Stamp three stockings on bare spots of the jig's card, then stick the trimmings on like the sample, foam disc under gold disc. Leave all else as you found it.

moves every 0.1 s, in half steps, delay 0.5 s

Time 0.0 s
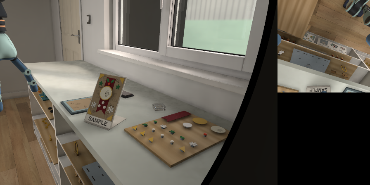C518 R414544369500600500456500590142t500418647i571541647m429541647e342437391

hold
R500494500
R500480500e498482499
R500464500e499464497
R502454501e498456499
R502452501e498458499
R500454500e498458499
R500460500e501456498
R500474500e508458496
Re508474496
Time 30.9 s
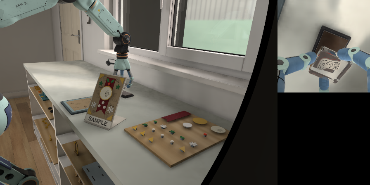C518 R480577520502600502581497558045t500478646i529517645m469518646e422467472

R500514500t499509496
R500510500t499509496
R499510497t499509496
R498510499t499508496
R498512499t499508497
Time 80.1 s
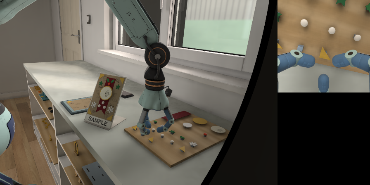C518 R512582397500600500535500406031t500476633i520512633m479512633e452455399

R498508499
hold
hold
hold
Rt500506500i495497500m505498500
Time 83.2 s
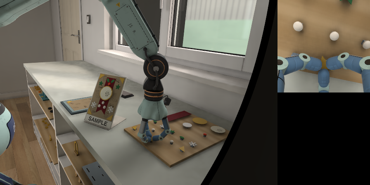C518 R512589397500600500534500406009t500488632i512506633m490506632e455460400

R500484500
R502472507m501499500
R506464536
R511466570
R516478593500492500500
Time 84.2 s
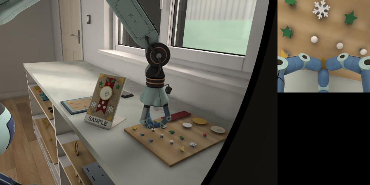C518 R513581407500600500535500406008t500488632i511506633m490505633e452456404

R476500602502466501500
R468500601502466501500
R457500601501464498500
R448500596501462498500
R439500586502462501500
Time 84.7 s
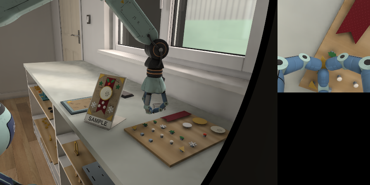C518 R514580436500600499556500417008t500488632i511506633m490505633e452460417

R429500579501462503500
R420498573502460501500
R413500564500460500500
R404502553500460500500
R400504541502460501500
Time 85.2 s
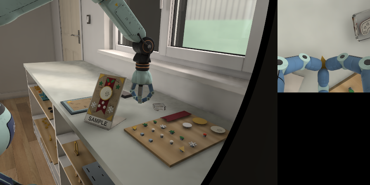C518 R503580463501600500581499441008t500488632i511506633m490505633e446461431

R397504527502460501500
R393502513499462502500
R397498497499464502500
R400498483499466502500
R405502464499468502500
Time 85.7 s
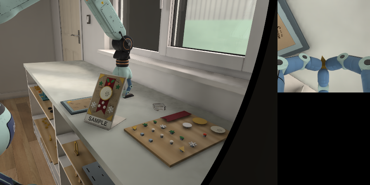C518 R479581481501600500597499475008t500488632i511506633m490505633e435455441

R410506449499470502500
R424502434499470502500
R441500428500474500500
R455506431500478500500
R464516440499482502500i499499499m502500499
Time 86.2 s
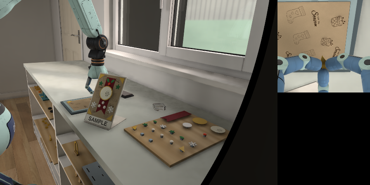C518 R451581481501600500599499511008t500488632i511506633m490505633e423446443

R476528461499490502500
R488536481
R496532492
R501522498
R500512500
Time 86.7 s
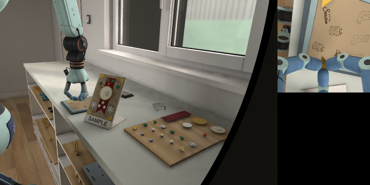C518 R433582463501600500594499535008t500488632i511506633m490505633e417438438

hold
hold
hold
R500502500
R500504500
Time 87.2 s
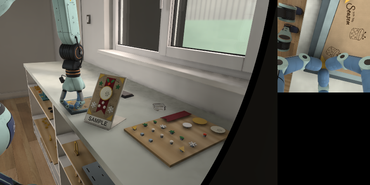C518 R431590459500600500593500538008t500488632i511506633m490505633e420442441

R500506500
R500506500
R500504500
R502502501
hold
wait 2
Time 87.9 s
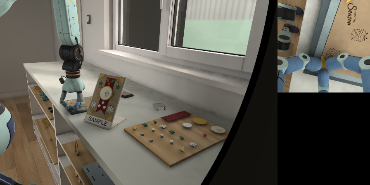C518 R431591459500600500593500538008t500488632i511506633m490505633e421443442

Ri499500500m501500500
Rt500499500i499500500m501500500
Rt500498500i502501500m498501500
Rt500495500i504502500m496502500
Rt500496500
Rm496503500
Ri501501500m498502500
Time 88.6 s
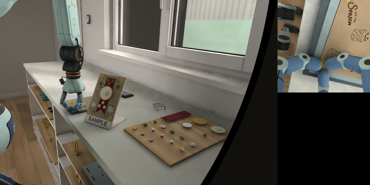C518 R431591459500600500593500538008t500488632i511506633m490505633e421444442

hold
Ri500501500
R500498500
R502496501
R502494501
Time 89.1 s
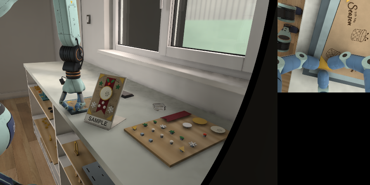C518 R431591459500600500593500538016t500483632i514507633m486507633e421444442

hold
R498498499
hold
R500500500
hold
Rt500505500i496497500m504498500
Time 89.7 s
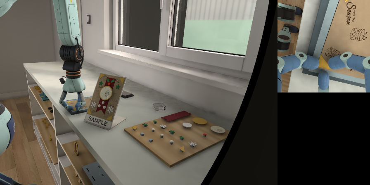C518 R431590459500600500593500538018t500483633i514508633m485508633e421443442

hold
Rt500505500i495497500m504498500
Rt500504500i495498500m505497500
Rt500504500i495498500
Rt500504500i495497500m505497500
Rt500505500i495497500m505497500
Rt500505500
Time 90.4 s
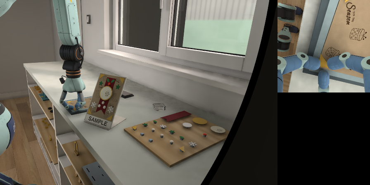C518 R431590459500600500593500538012t500486633i512507633m488507633e421443442

Rt500502498i496498497m504498497
R501502498t500505496i492495494m507496494
R499504497t500507495i490494492m510494492
R498508499
R500510500500498500500
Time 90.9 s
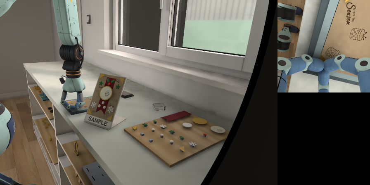C518 R431590459500600500593500538000t500492633i506504634m493504634e421443442

R502510501
R502510501
hold
hold
hold
R500496500t500504497i493496495m507496495
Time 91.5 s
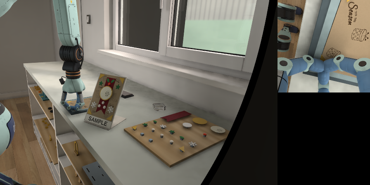C518 R431591459500600500592500538000t500493632i505503633m494503633e421444442

R499480502t500496499i501501498m499501498
R507458517t500487500i511506499m489506499
R515444535t500484501i514508499m486508500
R530460558
R549486575t500494500
R573498575m497502500
R587500559
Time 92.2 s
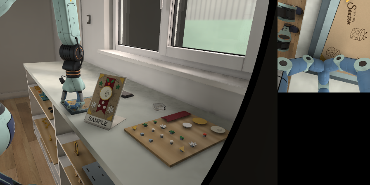C518 R431589459500600500592500538000t500492632i506503633m494503633e420442441

R599500538
R604500518
R604500499
R603498486
R601496475
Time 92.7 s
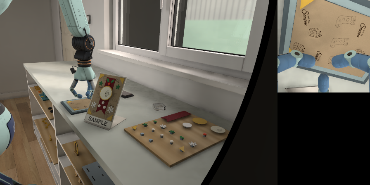C518 R442581475500600500592500538030t500477633i519511632m480511633e419441441

R595496466
R591498459
R585500452
R583500441498496499500
R581500435499492497500
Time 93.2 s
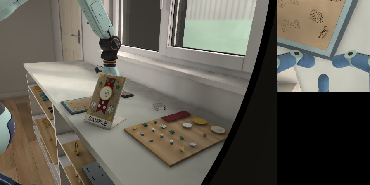C518 R470581479499600500592501538031t500477632i520511632m480512632e431450441

R580500431501488498500
R576500432500486500500
R569500425500484500500
R567500416499482497500
R557500412499482497500
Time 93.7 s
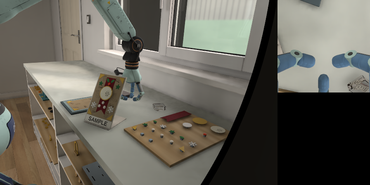C518 R495580466499600500592501540031t500477632i520511632m480512632e442457434

R551500412500480500500
R544500407500480500500
R540500406499480497500
R536504407499482497500
R533506403500482500500
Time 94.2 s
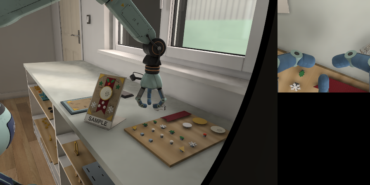C518 R515580446500600500585500552031t500477632i520511632m480512632e451463423

R527504401500484500500
R521502399498486499500
R517500404498488499500
R518500415500490500500
R515502429500494500500
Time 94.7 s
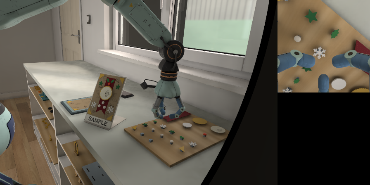C518 R528580420500600500574500567031t500477632i520511632m480512632e457467410

R511502445
R507500462
R502502477
hold
R501500498
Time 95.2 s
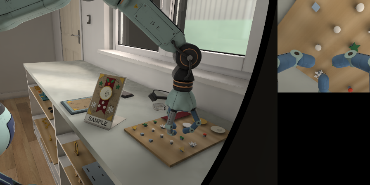C518 R534581394500600501565500576031t500477632i520511632m480512632e461471396

hold
hold
R500512500
R503526499
R503532499
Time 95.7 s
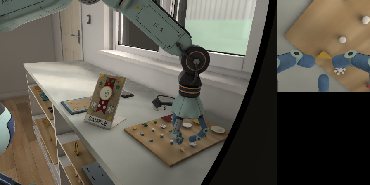C518 R535581384500600500564500577031t500477632i520511632m480512632e462473391

R501532498
R500526500
R500516500
R500508500500502500500
R500504500
hold
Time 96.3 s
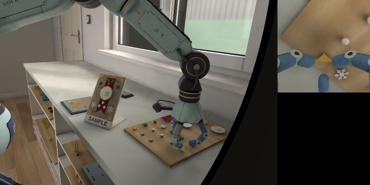C518 R536586384500600500564500577031t500477632i520511632m480512632e463476391

hold
Rt500506500i496498500m504498500
hold
Ri496498500m504498500
Rt500504500i496498500m504498500
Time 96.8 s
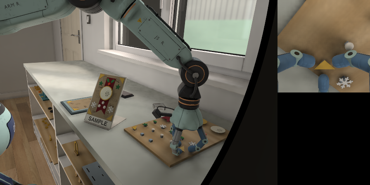C518 R536590384500600500565500576031t500477632i520511632m480512632e464479391

Rt500503500i496498500m504498500
Rt500503500i496498500m504498500
Rt500504500i496497500m504497500
Rt500504500i501500500m504497500
R500500500t500502500i501500500m504497500
Rt500499500m505498500
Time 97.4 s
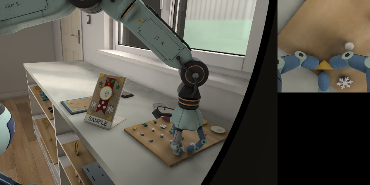C518 R536590384500600500565500576020t500483632i516509632m484509632e464479391

Rt500501499i498499499m501500499
Rt500502499i497499499m502499498
Rm501500498
hold
Rm502499498
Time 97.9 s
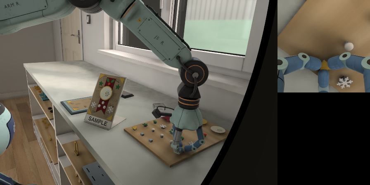C518 R536590384500600500565500576012t500487633i514508633m489506633e464479391

hold
Ri499498499
R500500500
R500498500
R499496502
hold
Ri498500499
R500498500
hold
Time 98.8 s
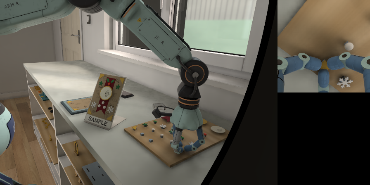C518 R536590384500600500565500576011t500487633i513507632m489506633e464479391

hold
R502496501
R502486501
R500474506
R492464533
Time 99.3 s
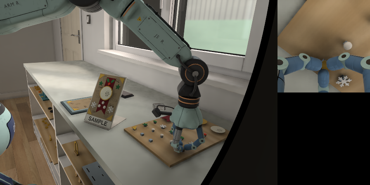C518 R536589384500600500565500576009t500488632i512507632m489506632e464478391

R483460564
R475472587498506499500
R469490597500516500500
R466498600502522501500
R465498596500524500500
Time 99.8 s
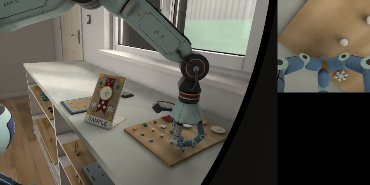C518 R536585386500600500565500576009t500488632i512507632m489506632e463476392

R464498593499526502500
R460500592501528503500
R459500591502530501500i499499500m502500500
R454500592500532500500
R449500590500534500500
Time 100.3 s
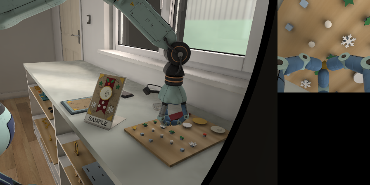C518 R528580410500600500574500568009t500488632i512507632m489506632e458466404

R444502590502536501500
R444502586502536501500
R444502584500538500500
R442502583500538500500
R440502583502538501500
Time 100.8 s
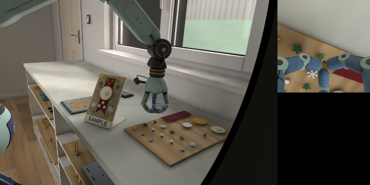C518 R516580436500600499590500544009t500488632i512506632m490506632e453462417

R437500575502538501500
R426500569502538501500
R421502567502538501500
R420502563500536500500
R419500560499534502500
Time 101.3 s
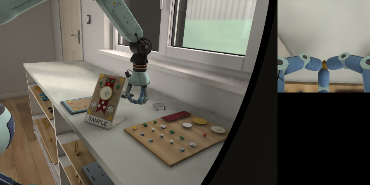C518 R500581460500600499600500510009t500488632i512506632m490506632e445458430

R417500559501534503500
R417500559502532501500
R418498562500530500500
R422498563500528500500
R430500560502524501500
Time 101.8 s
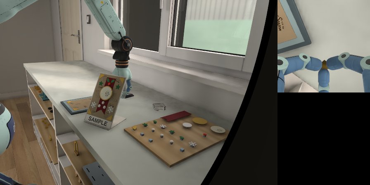C518 R479581479501600500597499474009t500488632i512506632m490506632e436454440

R444510550501522503500
R454520539499518502500
R470530523500510500500
R485536512
R496530505
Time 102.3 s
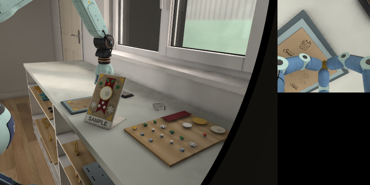C518 R457581496501600500585499448009t500488632i512506632m490506632e425452449

R499520502
hold
hold
hold
R500504500t500501499i498499498m500499499
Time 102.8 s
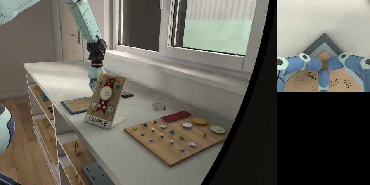C518 R448588503500600499579499439009t500488632i512506632m490506632e421457456

R500506500
R502508501
R502508501
R499506502
hold
hold
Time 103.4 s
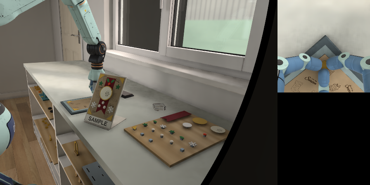C518 R448590503500600500579500439009t500488632i512506632m490506632e422458457

hold
Ri499499500
Rt500500501i499500500m501500500
Rt500498500i502501500m498501500
Rt500495500i504502500m496502500
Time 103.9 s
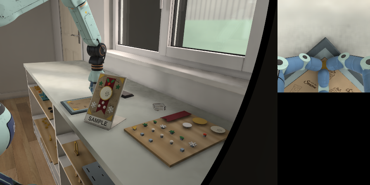C518 R448591504500600500579500439009t500488632i512506632m490506632e422460457

Rm496502500
Ri502501500m496502500
Ri501501500
Rt500499500
hold
R502498501i500501501
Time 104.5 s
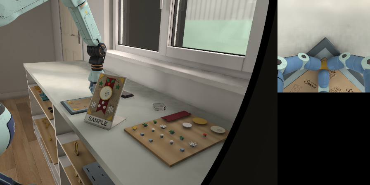C518 R448591504500600500579500439014t500485632i514507632m488507632e422460457

R503496499
R501494498
R501494498
hold
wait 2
Rt500505501i495497500m504498501
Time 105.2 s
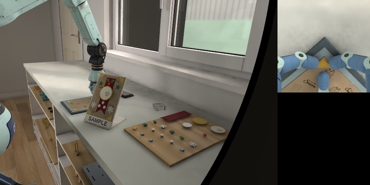C518 R448591503500600500579500439019t500483632i515509633m485508632e422459457

hold
Rt500505500m504498500
Rt500505500i495497500m505498500
Rt500505500i495497500m505498500
Rm505498500
Rt500505500i495497500m505497500
Rt500501499i499499499m501499499
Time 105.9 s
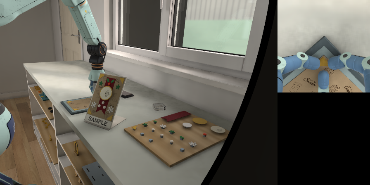C518 R448590503500600500579500439013t500486633i512507633m487507633e422459457

R499502502t500503498i495497497m504497497
R501504503t500506496i492495494m507496494
R501506503t500507496i491495493m509495494
R499508502
R497508501i492495493
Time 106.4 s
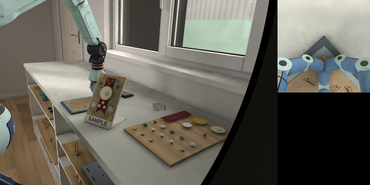C518 R448590503500600500579500439000t500492634i507504634m493504634e422459457

R498508499
hold
hold
hold
hold
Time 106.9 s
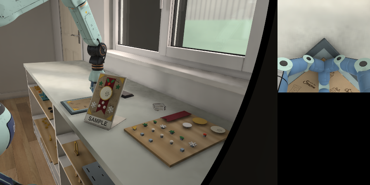C518 R449591504500600500579500439000t500494632i506504633m494504633e422460457

R497494501500504500500t500503497i494496495m506496495
R499476502500506500500t500495499i502501498m498501498
R505450498500508500500t500486501i511506500m489506500
R516438486499508502500t500483502i514508500m486508500
R548456468500508500500t500488501
R578482449500510500500t500494500m493504501
R590498445499512502500
R594500445500512500500
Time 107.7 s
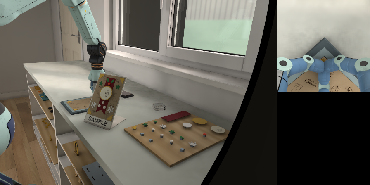C518 R448589504501600500578500437000t500493632i506504632m494504632e421458457

R587502446500510500500
R584504443498512499500
R582504438499512497500
R579500435501512498500
R577498434500512500500
